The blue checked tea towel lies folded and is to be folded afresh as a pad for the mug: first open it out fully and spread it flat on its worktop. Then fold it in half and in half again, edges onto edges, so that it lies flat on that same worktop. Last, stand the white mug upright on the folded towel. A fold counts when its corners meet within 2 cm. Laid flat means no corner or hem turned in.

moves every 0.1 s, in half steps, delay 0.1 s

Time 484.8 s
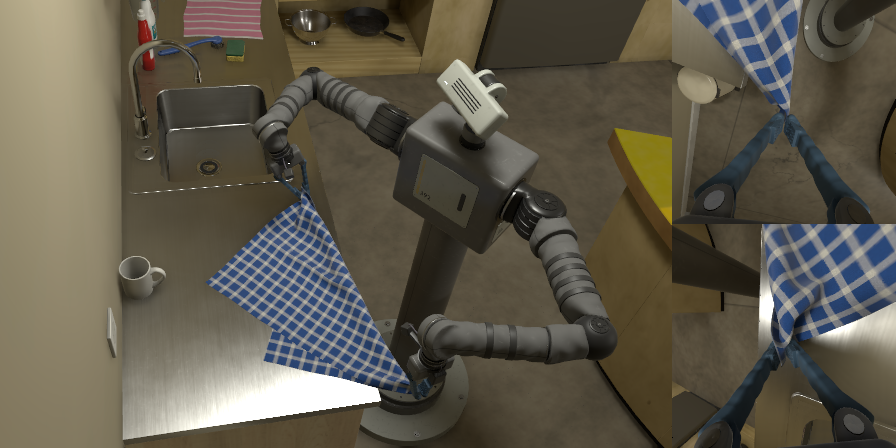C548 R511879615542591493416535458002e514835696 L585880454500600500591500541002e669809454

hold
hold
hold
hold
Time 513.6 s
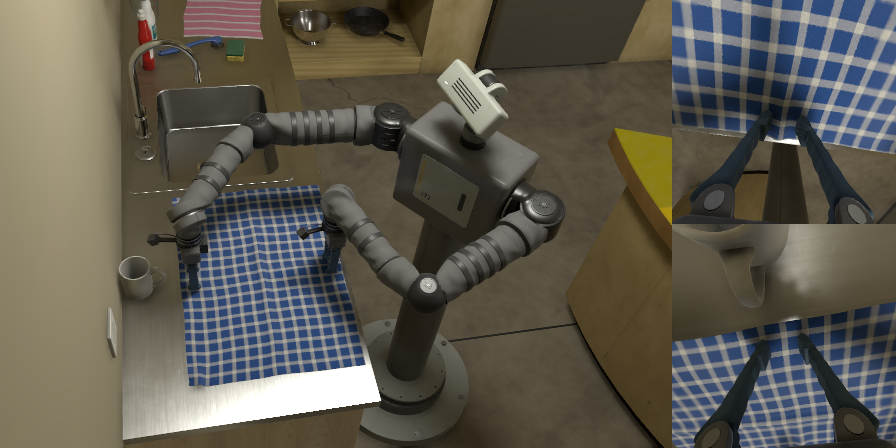C548 R437888539500600500481500598044e476814612 L531888558500600500481500598034e584831494

R508510503 L506508501500500500490
R506510503502500498490 L506508501500500500490
R508510503500500498490 L508508501500500500490
R508510503502500498490 L508508501500498498491
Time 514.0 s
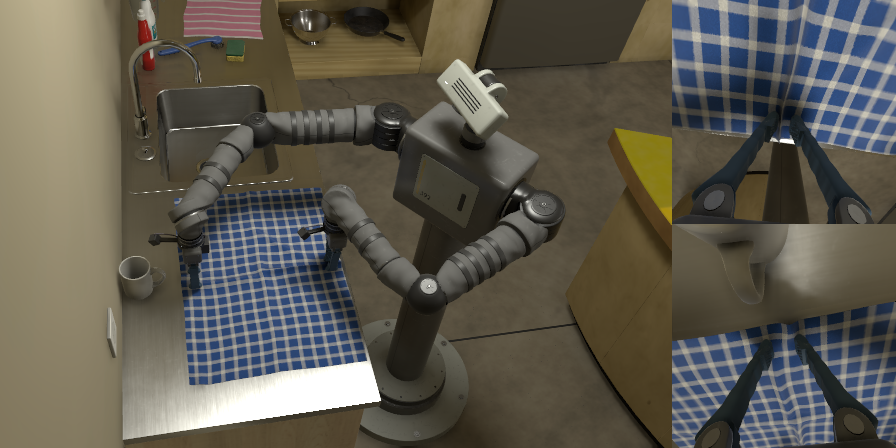C548 R438888539500600500481500598034e476815613 L532889558499600500481500598015e585831494

R508512503 L508508501500498498493
hold
R504510503500500500490 L504506501500500500495
R504510503500500500490
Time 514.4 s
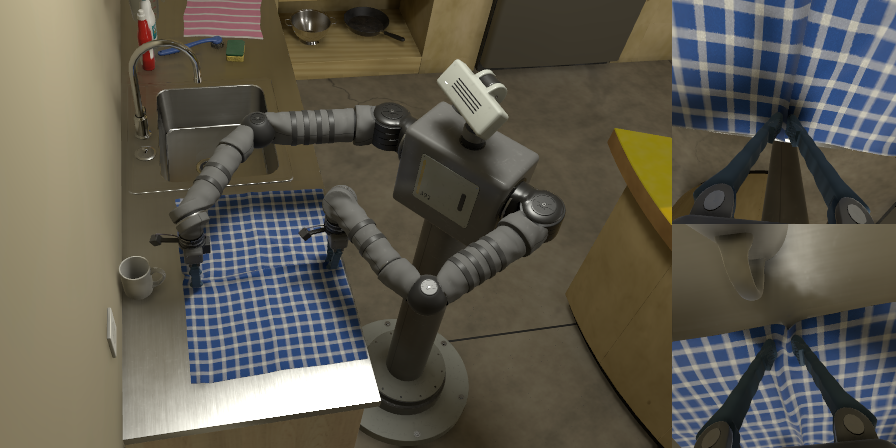C548 R439888539500600500481500598019e476815613 L532889558500600500480500598003e585832494

R501508504500500500493
R500506502502500498493
L502502502
R500500500502500500495 L502498502
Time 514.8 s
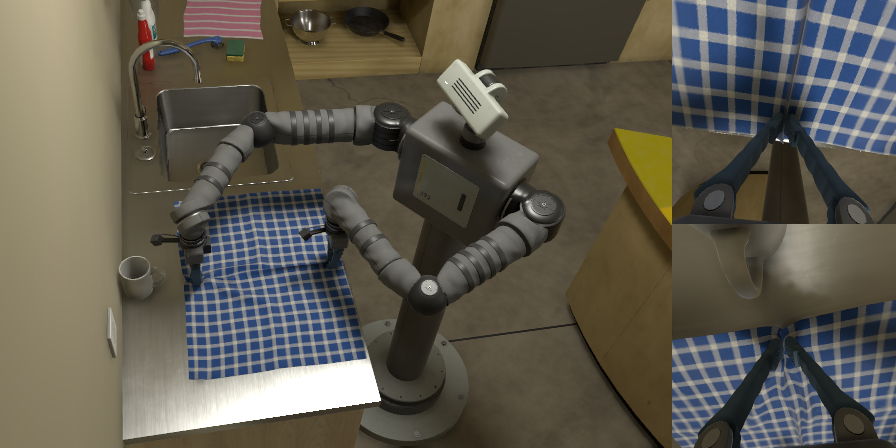C548 R439889539500600500481500598005e476815614 L533889558500600500480500598002e585832493

R500494502 L502492502
R500480502500500500500 L500478502
R498466502 L500464500
R498452500 L500454500
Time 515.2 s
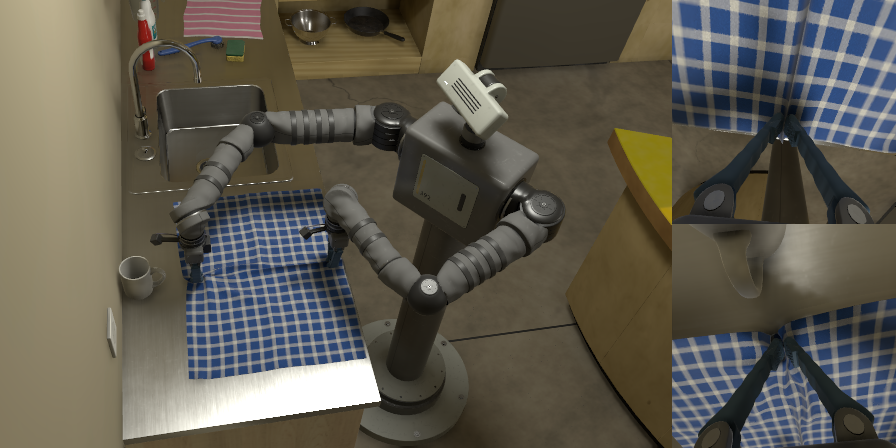C548 R439887540500600501481499598002e476814613 L533887558500600500480500598002e585831493

R500450500 L500452500
R500462498 L500464500e496482499
hold
L500492500
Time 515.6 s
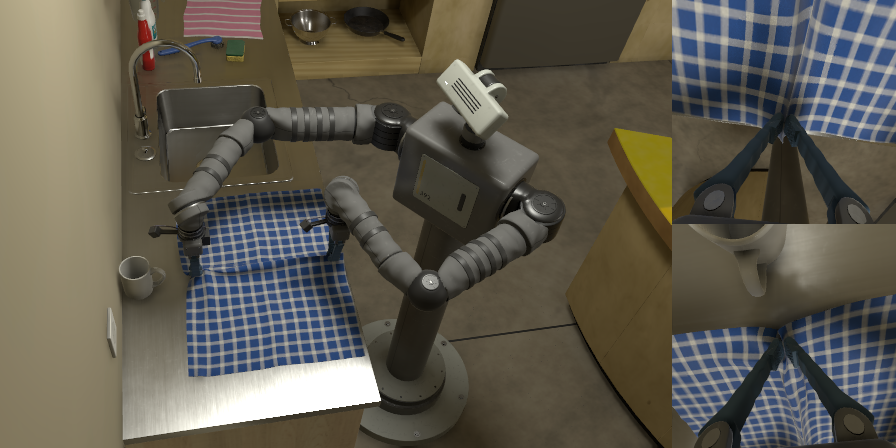C548 R439880540500600500481500598002e476811614 L533880558500600500480500598002e584826493

hold
hold
hold
hold
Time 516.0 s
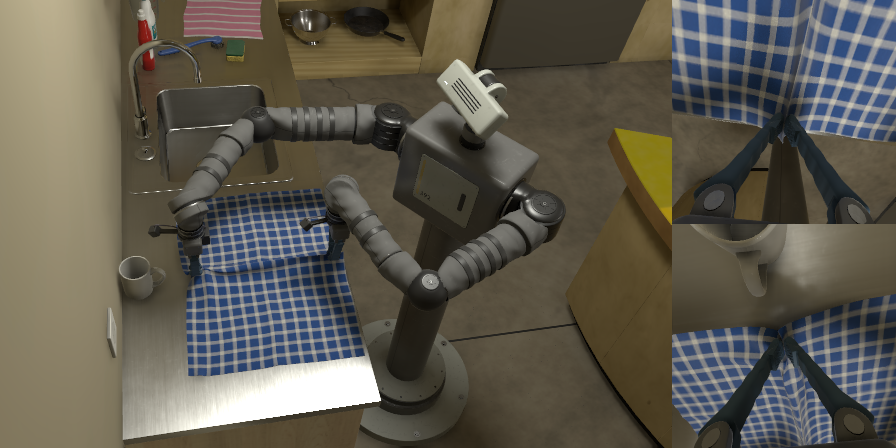C548 R439880539500600501481499598002e476810614 L533880558500600500480500598002e584826493

hold
hold
hold
hold
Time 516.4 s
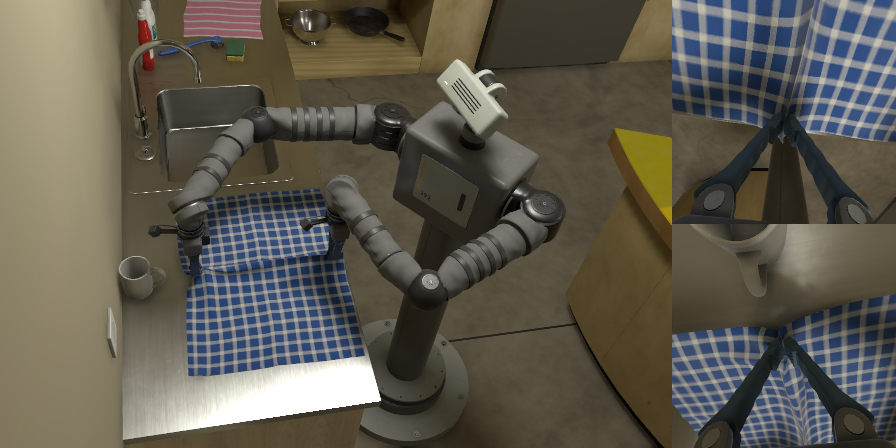C548 R439880539500600501481499598002e476810614 L533880558500600500480500598002e584826493

hold
hold
hold
hold
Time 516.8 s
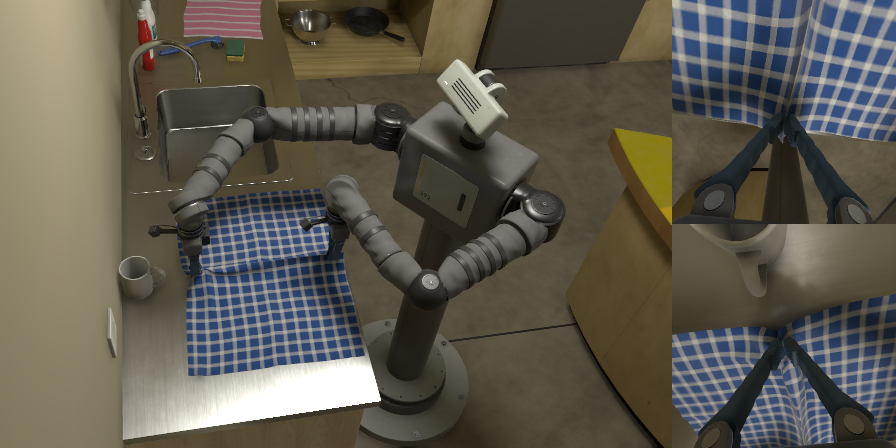C548 R439880539500600501481499598002e476810614 L533880558500600500480500598002e584826493

hold
hold
hold
hold
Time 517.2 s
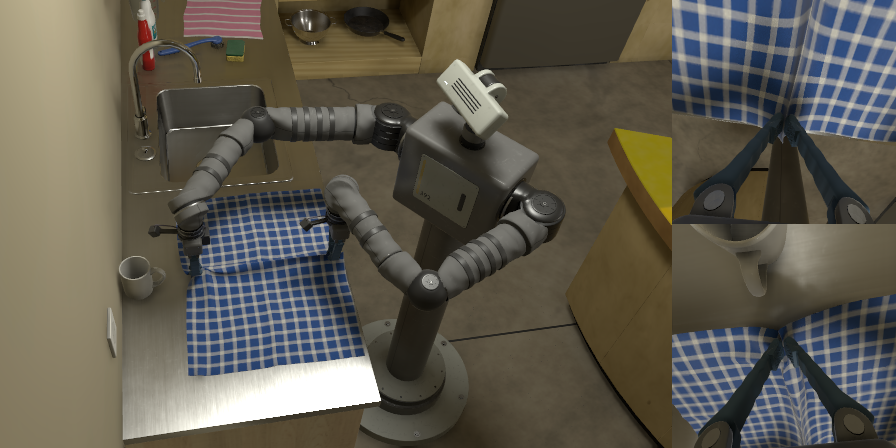C548 R439880539500600501481499598002e476810614 L533880558500600500480500598002e584826493

hold
hold
hold
hold
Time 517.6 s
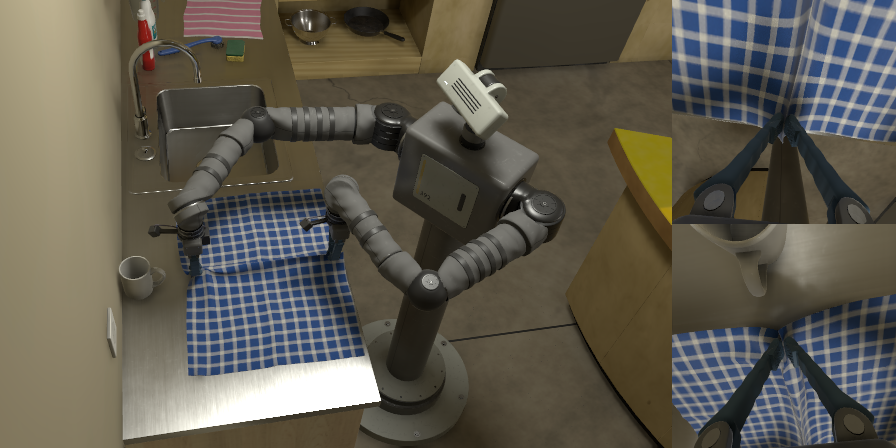C548 R439880539500600501481500598002e476810614 L533880558500600500480500598002e584826493

hold
hold
hold
hold
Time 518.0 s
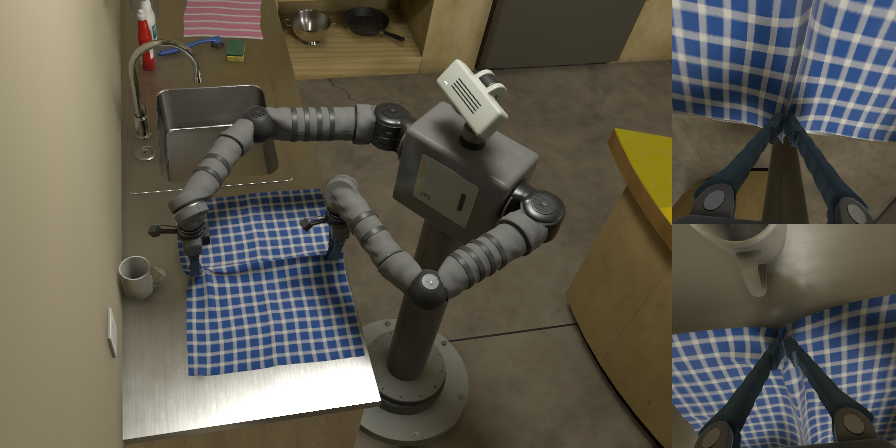C548 R439880539500600501481499598002e476810614 L533880558500600500480500598002e584826493

hold
hold
hold
hold
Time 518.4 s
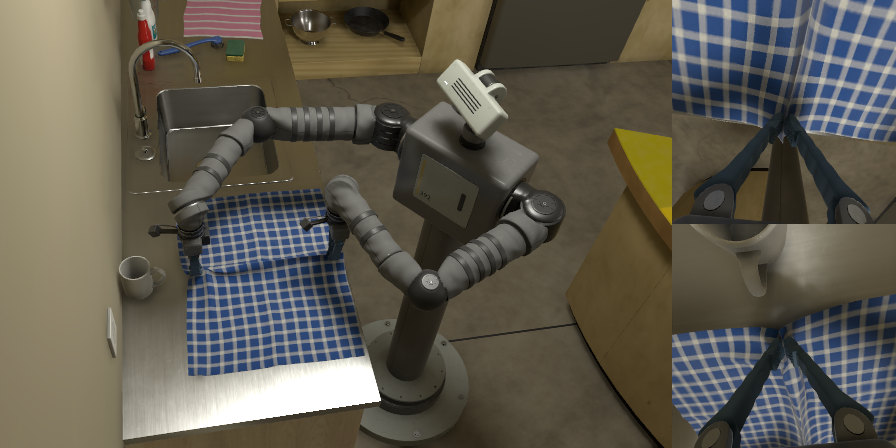C548 R439880539500600501481499598002e476810614 L533880558500600500480500598002e584826493

hold
hold
hold
hold
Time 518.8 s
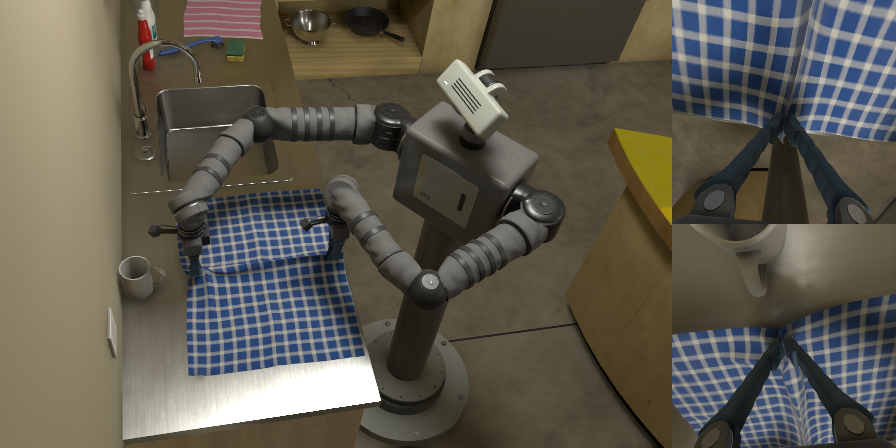C548 R439880539500600501481499598002e476810614 L533880558500600500480500598002e584826493

hold
hold
hold
hold
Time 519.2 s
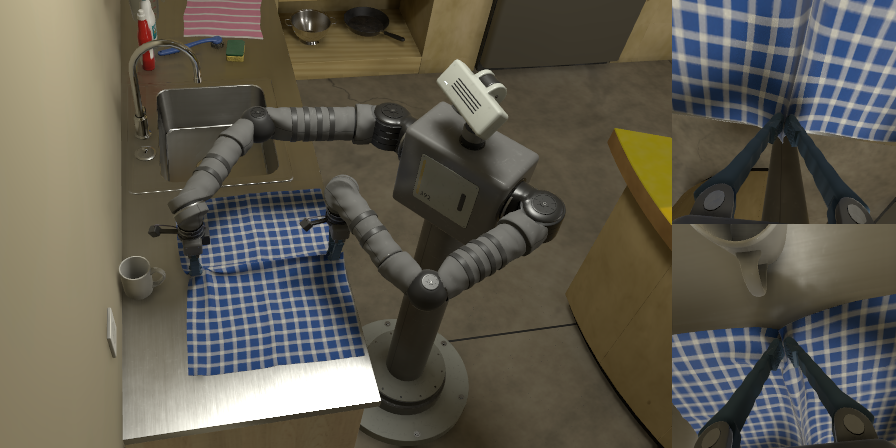C548 R439880539500600501481499598002e476810614 L533880558500600500480500598002e584826493

hold
hold
hold
hold
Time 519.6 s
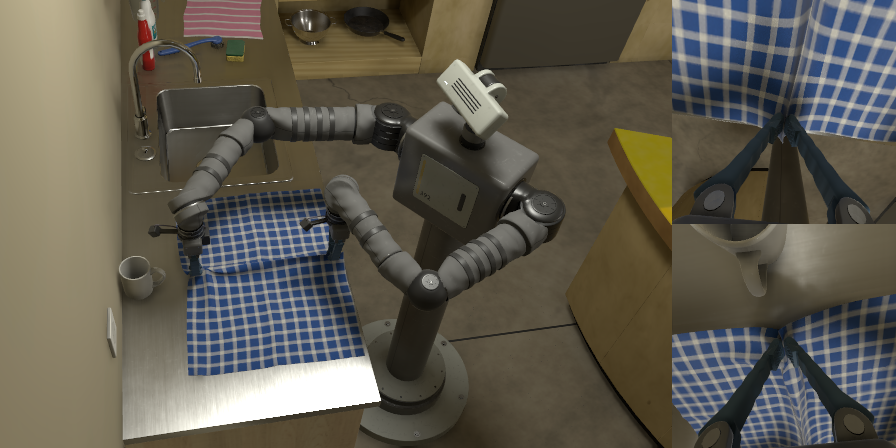C548 R439880539500600501481499598002e476810614 L533880558500600500480500598002e584826493

hold
hold
hold
hold
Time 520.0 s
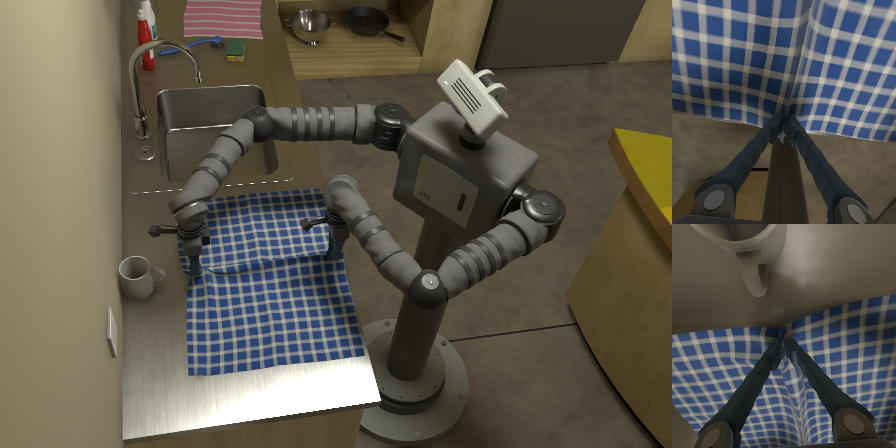C548 R439880539500600501481500598002e476810614 L533880558500600500480500598002e584826493

hold
hold
R502480502500502500500 L505482495500502500500
R505456507500504500500 L508458489500506500500
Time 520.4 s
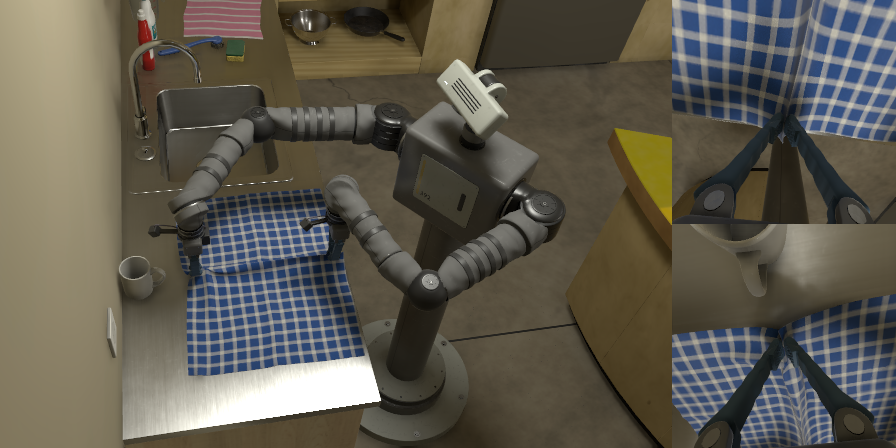C548 R439880539500600501481499598002e476810614 L533880558500600500480500598002e584826493

R510418512500508500500 L515420482500510500500
R514390516500512500500 L518390475500512498500
R517368519500514500500 L523368471500514498500e514408476
R519360521500516500500 L526358466500516498500e520402475
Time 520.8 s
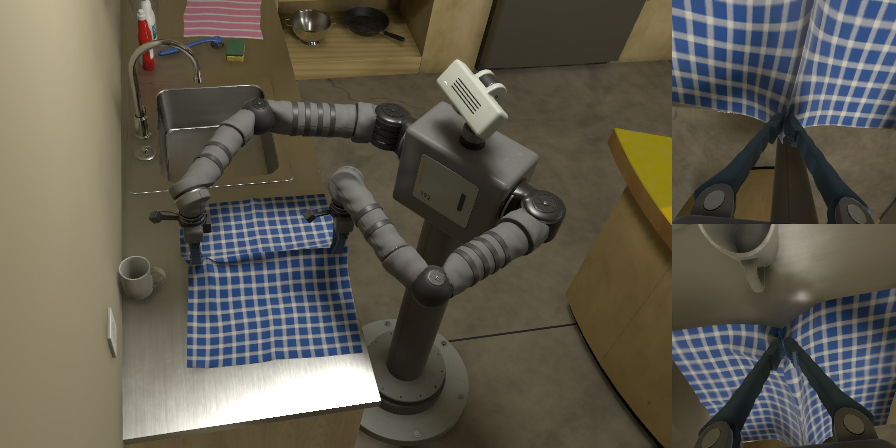C548 R441864542500600500487500599002e476802617 L535864554500600500486500599002e586815489

R529362523500520498500 L529362458500522500500e531404470
R538368526501526496500 L531368446500526502500
R558380533503534494500 L534382426501534506500
R571392539503540492500 L536392411503540509500
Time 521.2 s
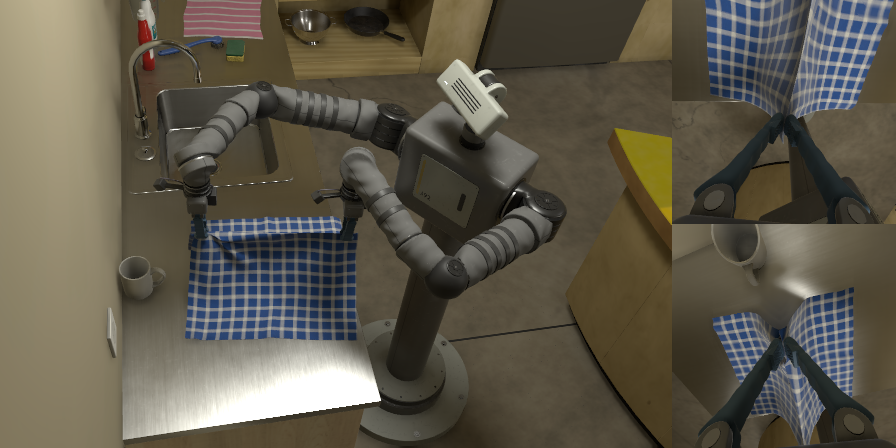C548 R445844545500600499498501600002e477794620 L539844547499600500498500600002e590803485

R583402541504546490500 L538400399504546511500
R587404542504548488500 L539402393504548511500
R589406542504548486500 L539404391504548511500e604448441
R590404545504548486500 L541404391502548512500
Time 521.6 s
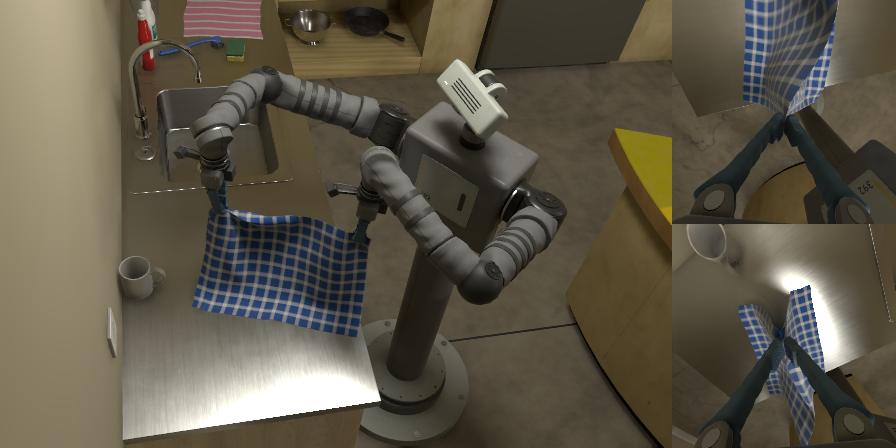C548 R458827552505600500523499597002e479787627 L545827531493600504523498597002e604791475

R590406545502550486500 L541406391502548512500
R590406543502550488500 L539406393502550512500
R595414541504550488500e519464535 L538412397504550511500
R603426538506548489500e521460536 L535426404504550511500
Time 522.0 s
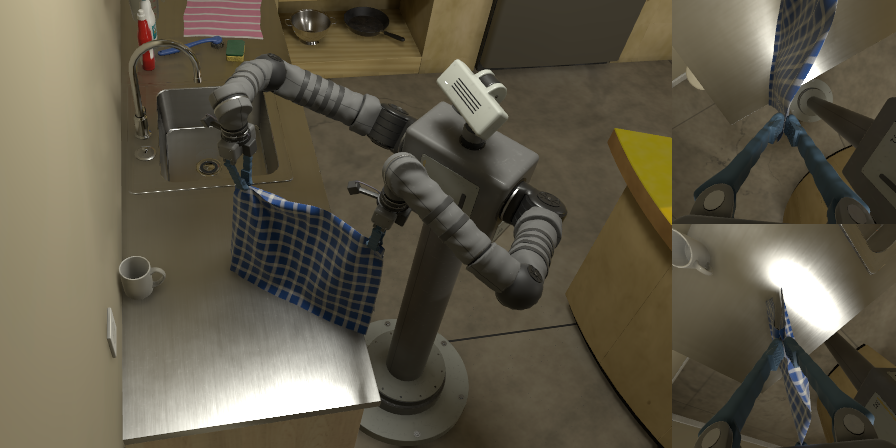C548 R473811559511599498549496587002e481782634 L552812513488599509549498587002e622783467

R618448535508546487500e517472535 L533448416506548511500
R633470531508546487500e508494528 L527470429509546509500
R644488527508546485500 L524488439509546507500
R650498526508546485500 L523496443511546506500
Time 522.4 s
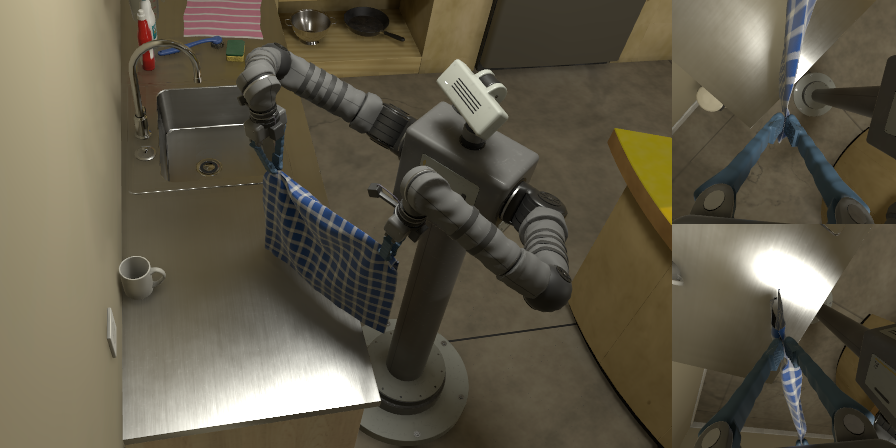C548 R493803564516599498570490571002e484777639 L557803499485597517571499571002e635779463

R652502526510546485500 L523500445509546507500
R652502526510544485500 L523500445509546507500
R652502524510544485500 L523500447509546507500
R652502524508544485500e489518470 L523500447511546506500
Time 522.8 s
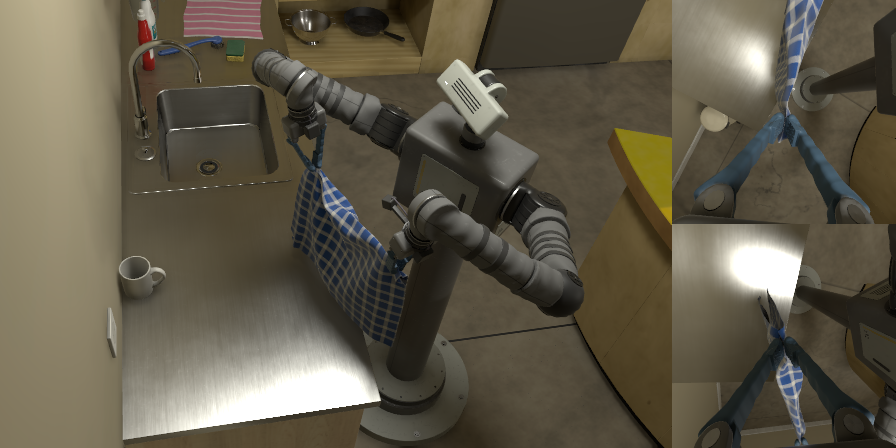C548 R517803568522598498585482550002e482781639 L561803490487596526587498550002e642780461

R646506523508544485500 L522506449511546506500
R636514521508540485500 L520512450509542506500
R601528516506530489500 L516528464505530505500
R563542510504518490500 L510542477504518503500
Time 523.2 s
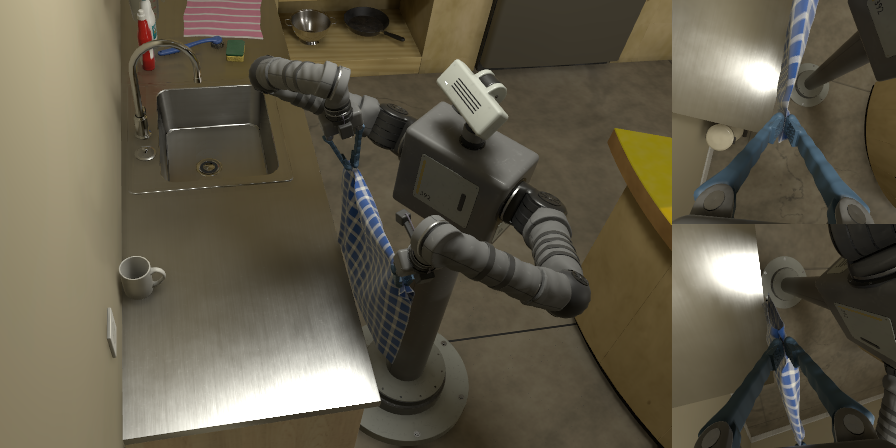C548 R541804572527596496593475528002e481783634 L565804482491593535596499527002e645780461

R534552505503510494500e502504525 L504552488502510502500
R518558503503506496500e517474557 L499558492500508500500
R496574497502504500500e518476568 L485574492496504501500
R469592493499502504500e507506558 L465592490490502502500
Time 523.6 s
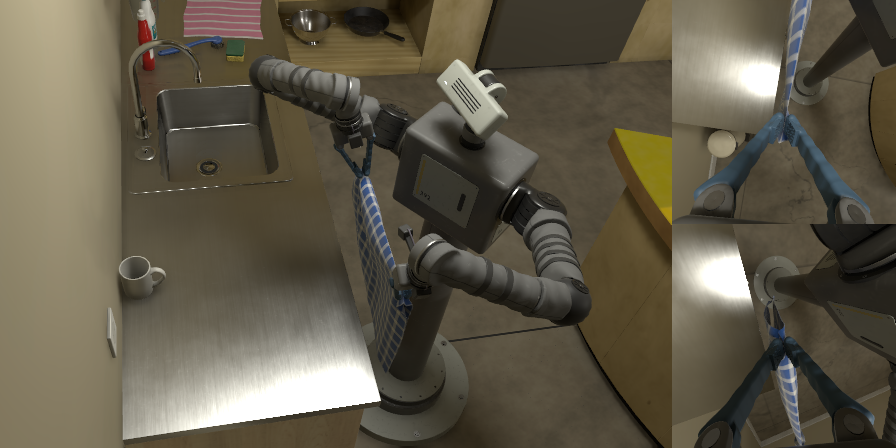C548 R547813573529596496594472521002e481784635 L565812479493593537598500520002e647784459

R431602485499502508500e495536542 L429602485483500503500
R404600481500500512500e493546533 L404598479475498504500
R386594478502500514500 L386590476471498504500
R376590477501500516500 L379586473469498505500
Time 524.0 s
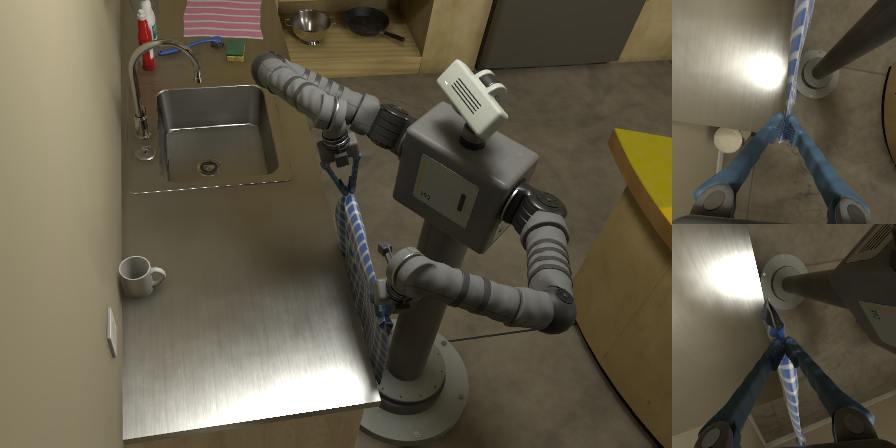C548 R536828571526597496595476520002e481786643 L554828477492596527598503520002e641791458

R373588474503500519500 L375586472467498507500e403530525
R373588474503500521500 L375586472467498507500
R373588474503500521500 L377584473468498509500
R373588474501500518500 L377584473470498511500
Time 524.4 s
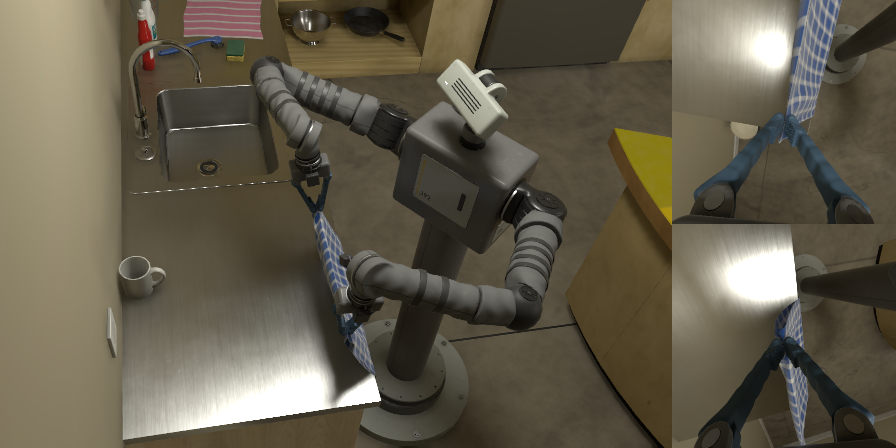C548 R516842567517599498597484520002e480792646 L534843473489599510598508520002e625795462

R373588474501498516500 L377584473475498518500
R373590474500498514500 L376584475480498527500
R373590474500500512500e493522491 L376584475484498536500
R374590474500500512500 L376584475488498541500
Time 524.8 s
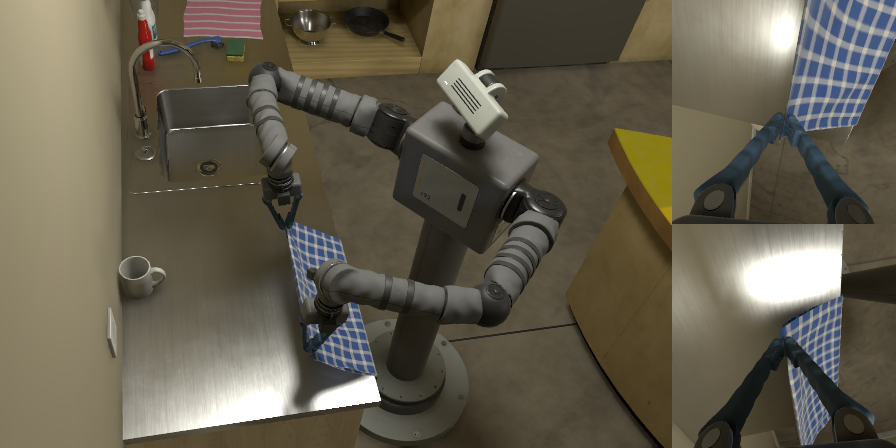C548 R493859562509600499598492520002e479798646 L511859468478597496596523519002e609805468

R374590474500500510500 L376582475489498543500
R374592474500498510500 L377582473491500543500
R374592476500500510500 L378582475491500545500
R376590477500500510500 L380580475491500543500
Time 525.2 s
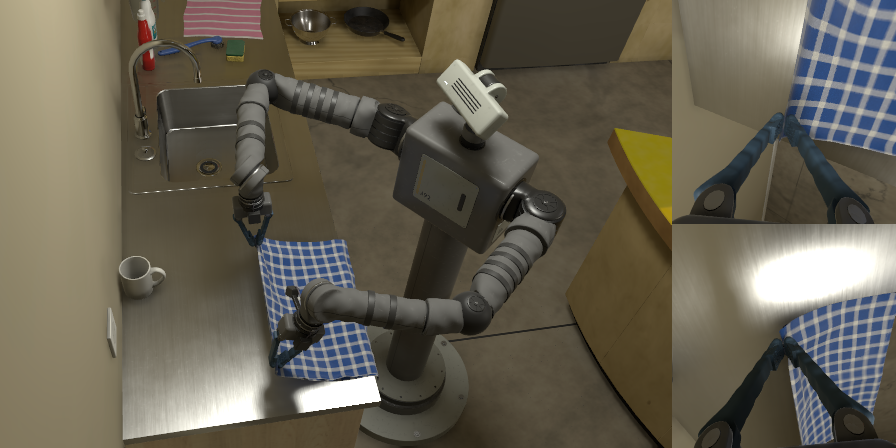C548 R475871559505600500598495520002e478801642 L494871465459591492589542518002e604816471

R390582479500500510500 L394574477492498539500e469592540
R408572481 L412564482493498533500
R437554488 L441548487494498525500
R463536492499498504518 L465530490495500517514
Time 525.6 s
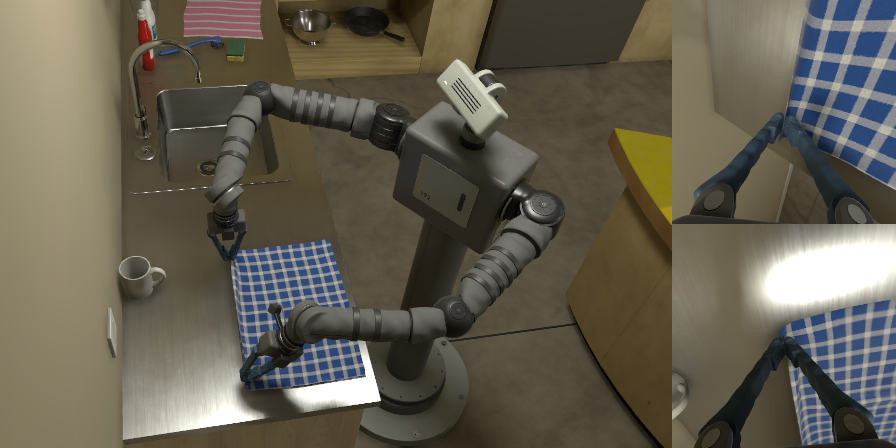C548 R458884555501600501598499519002e476805636 L477883462442581489579559516002e598830478

R478520497 L481510493
R486508496499500504540 L488496496499500506528
R486504498500500502540 L488486496
R486500498500500502538 L488482498
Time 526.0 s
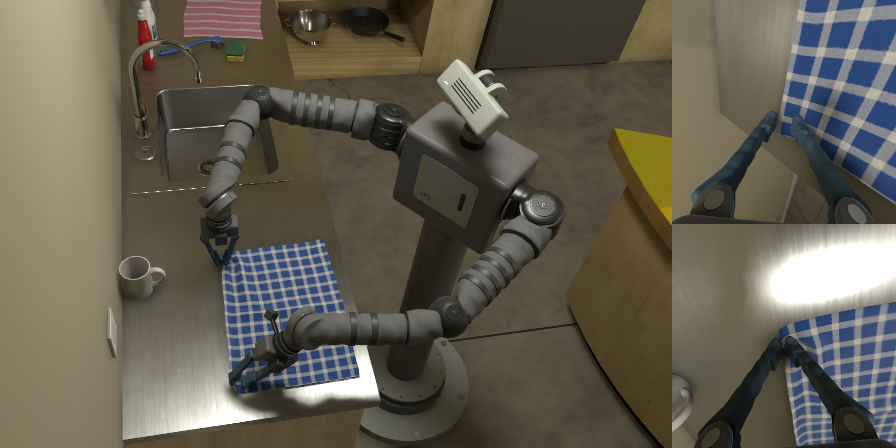C548 R454887555500600500598500520015e476807634 L473884461437577488575564515030e597834480

R481498495 L485488496
R473498494 L479492495
R463498492 L473496494
R455496491 L468498495
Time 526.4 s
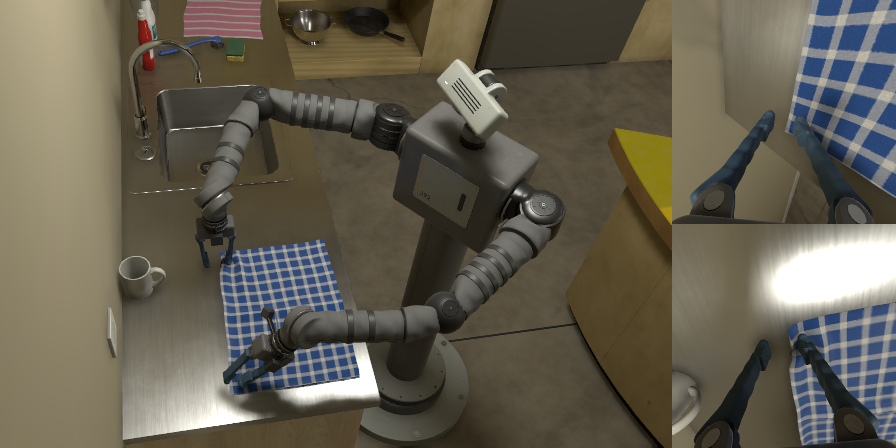C548 R451887554499600500598500520044e476807632 L471883460437577488575564515030e595833482

R455492491 L469492493
R459486492 L472486496
R473488494 L481486495
hold
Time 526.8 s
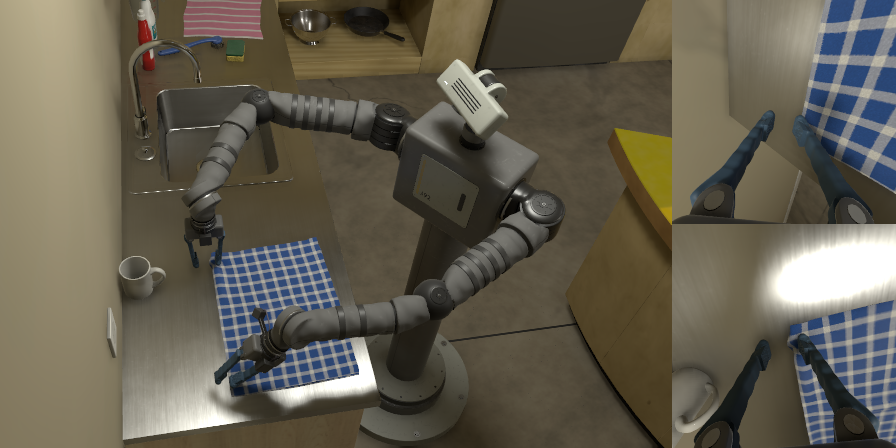C548 R443885552500600500598500520044e475806628 L465881459437577488575564515030e587829490

hold
L500500500
hold
hold
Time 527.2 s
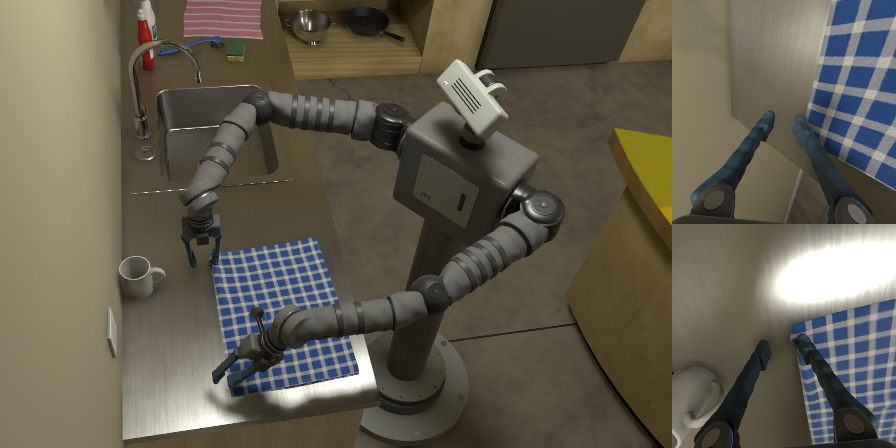C548 R443885552499600500598501520044e475806628 L465881459437577488575564515030e586828491

hold
R500482498500492500500 L502482502504494499504
R503464494498482498500 L505460509509488495512
R508434487498466498500e503462494 L515428519517476493500
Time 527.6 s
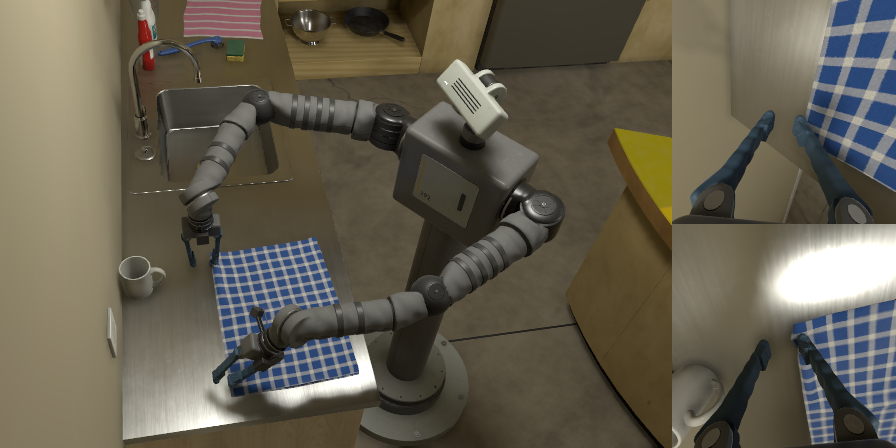C548 R443883552500600500597500523044e475805628 L465879459438577487575564518030e586827491

R515416480498452498500 L527410533524466490514
R522420465500444500500 L551416550528456488500
R528438454500438500500 L574438568529448484500
R532462440500438500500 L598468584527442482500
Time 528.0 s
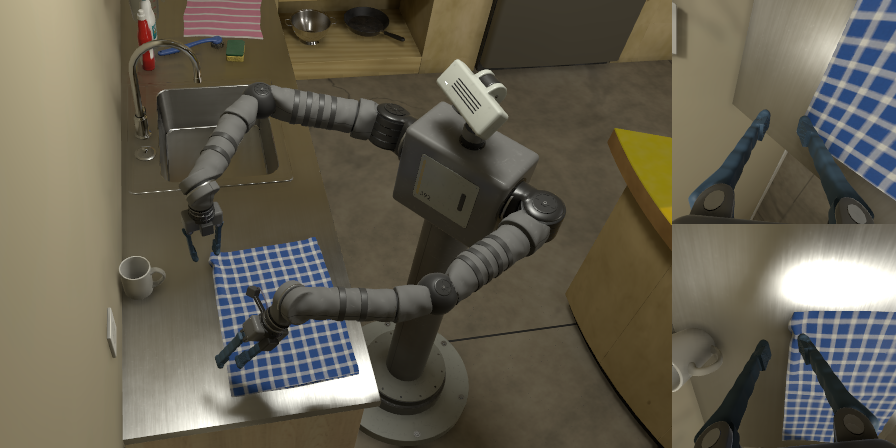C548 R445872548500600499589500546044e476800627 L470866465444582486573556539044e588821487

R535476435500438500500 L613486593527440480500e544480452
R537484431500438500500 L620496600526438478500
R537486431500438500497 L622500600528438478497
R537488431500438500497 L622500602526436476497
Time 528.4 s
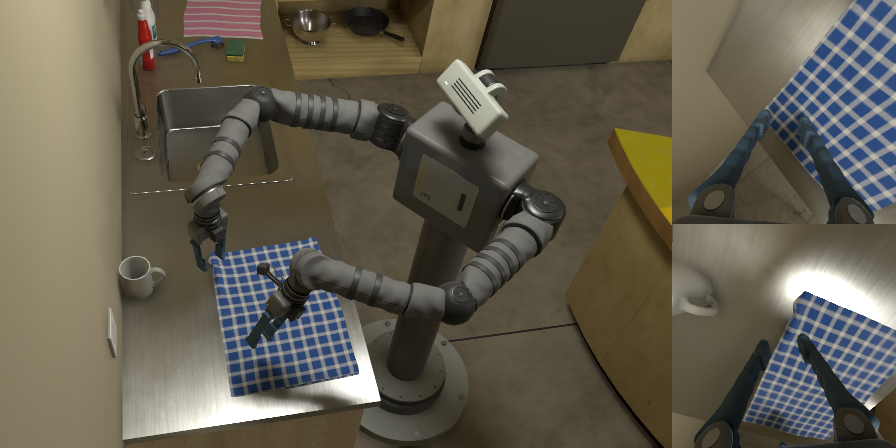C548 R451867536500600500563500578044e477796616 L490863482460590482556540573044e597816477

R535488431500438500500 L622500600526436476497
R537488429500436500500 L622498602526436476500e509486491
R535488431500436500500 L622498602528436476500
R537488431500438500500 L621498604528438478500
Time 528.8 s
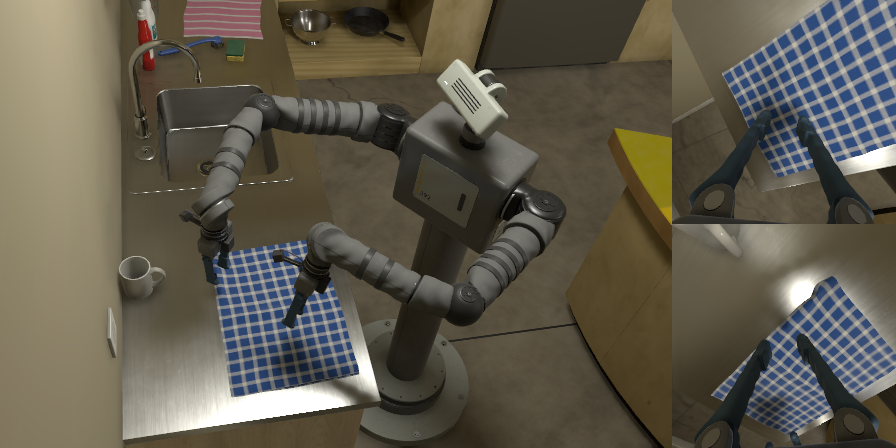C548 R457865525501600500531500595041e479794605 L510863498478596484529522593041e600813474

R537488431498438500500 L619498604528438478500
R537488431498440500500 L617498603526438478500
R535488435498442502500 L612498599526440478500
R529490446500452502500 L594498584522452479500
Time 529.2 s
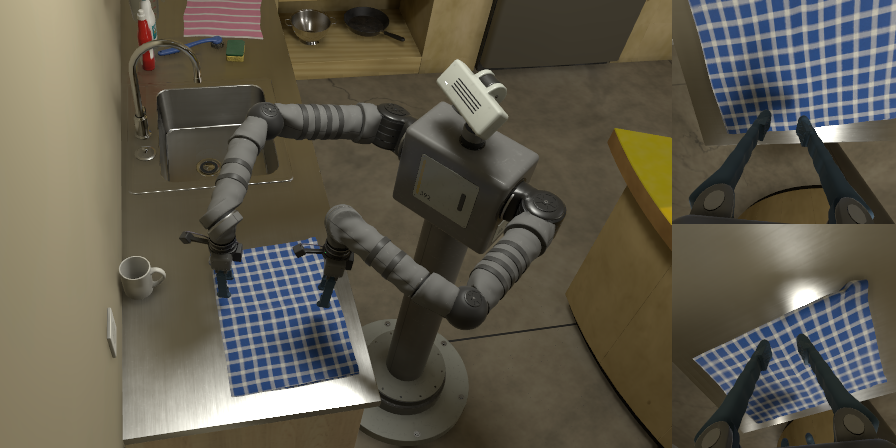C548 R463863513501600500497500600041e482792594 L530862515493599493496507600041e602815473

R522492461500464500500 L569498561517464484500
R512494478500478500500 L541498537510480489500
hold
R501500496
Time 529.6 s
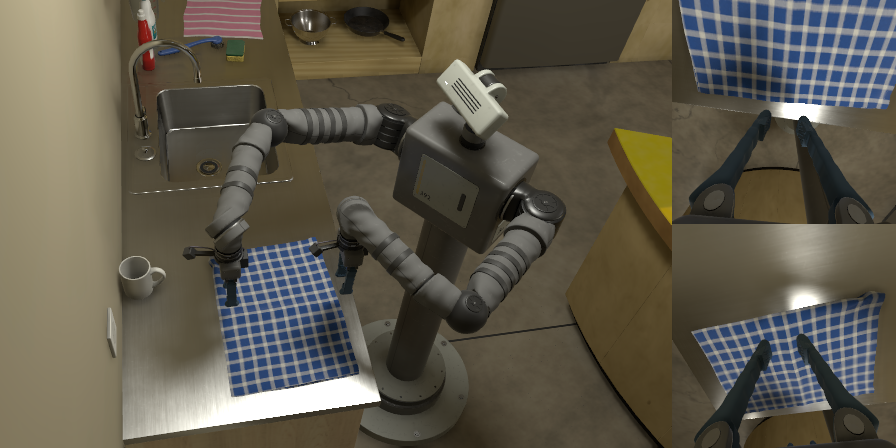C548 R466862508500600500480500598041e484791589 L539862522500600499481501598041e603817473

hold
hold
R500500500
R500508500 L499508504500498500500
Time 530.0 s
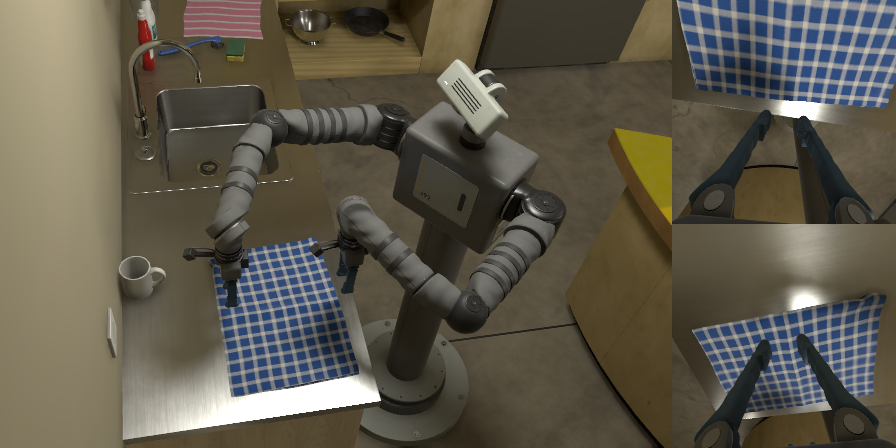C548 R466862508500600500480500598041e484792589 L539862523500600500481500598041e602817473

R500524502 L497520506
R500552502500496500500 L496542514502494500500
R500584502500494500500 L493566519502492500500
R500602502500492500500 L492582523502492500500e494546509
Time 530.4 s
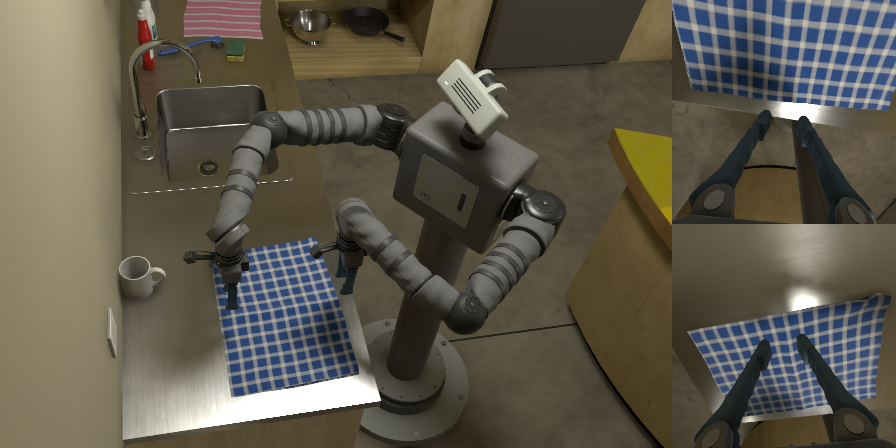C548 R466867508500600500479500598041e484793589 L539866524500600500479500598041e602819473

R500606502500492500500 L491588521500492500500
R500592502 L494578515
R500572500 L496564510
R498548500 L497546504
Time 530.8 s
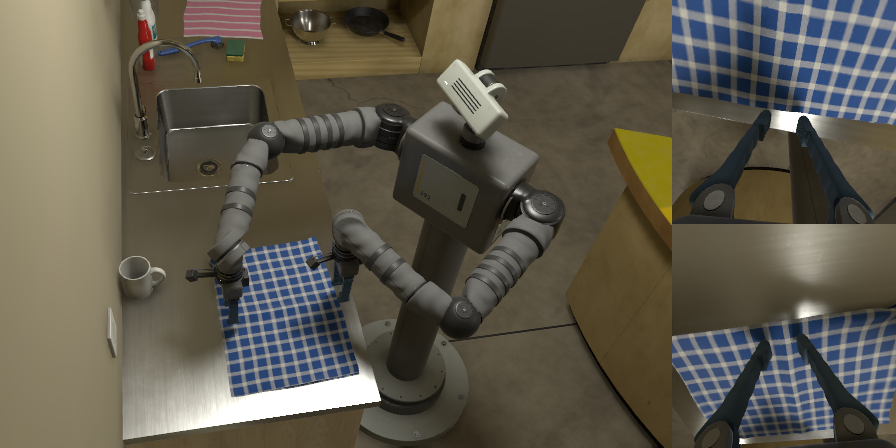C548 R466883509500600500475500597041e483802589 L537880527501600500475500597041e601826475

R496530499 L500530502
R492516499 L500518500
R488508496 L500512500
R488504496 L500508500
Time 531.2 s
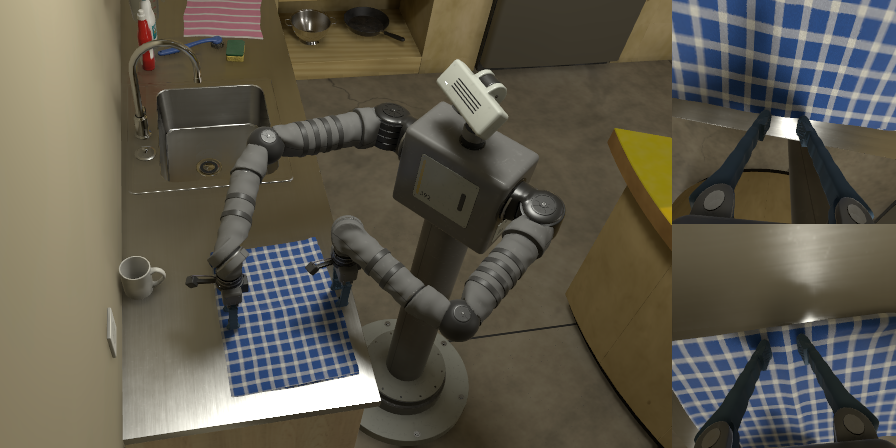C548 R465888508500600500475500597041e482806588 L537885527501600500474500597041e601830476

R488504498 L500506500
R492504499 L500504500
hold
hold
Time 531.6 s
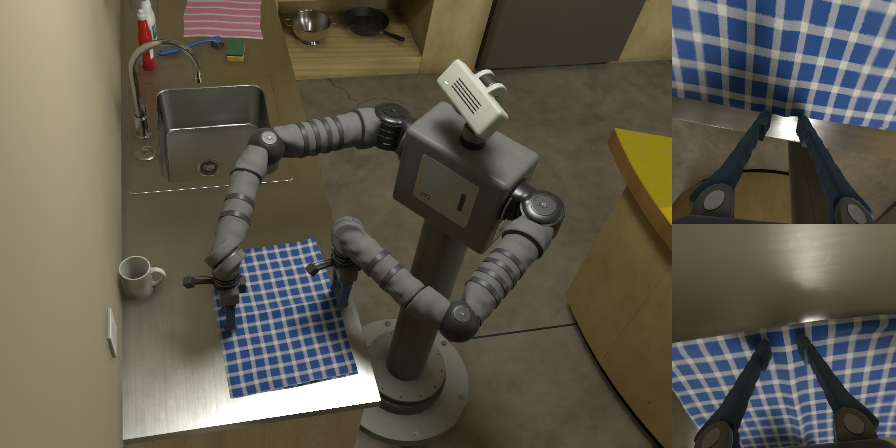C548 R464888508500600500475500597041e483806587 L537886527500600500474500597041e602831476

hold
L496504497
L492508497500500502500
L491512494
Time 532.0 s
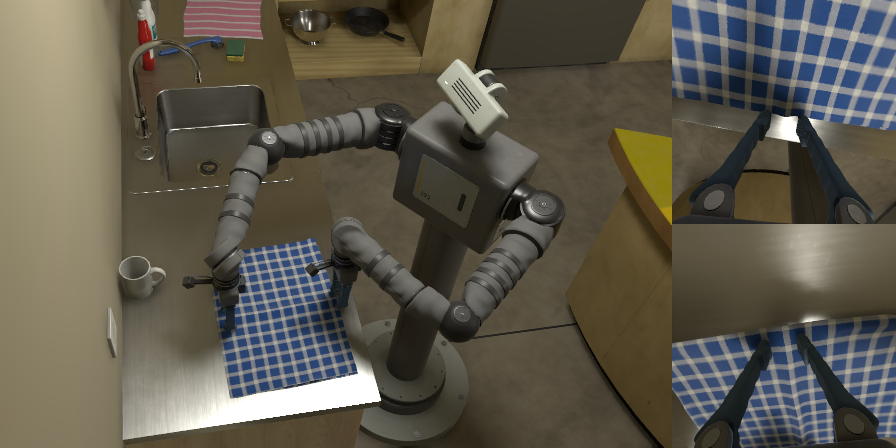C548 R464888508500600500475500597041e483806587 L537886527500600500474500597041e602831476

L490514496
L490512496
L490510496
L488506496
